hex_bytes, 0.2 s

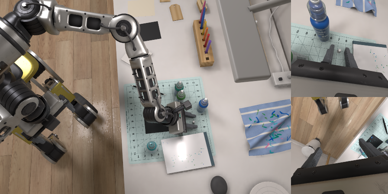R -290 707 183, 0 100 0, 64 0 77, 110. L 141 969 254, 71 71 4, 6 0 -100, 31. Camera 990, -4 94 35, 100 4 0

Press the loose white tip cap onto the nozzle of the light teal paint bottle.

8008008008008008000008007FF800800800800CAA
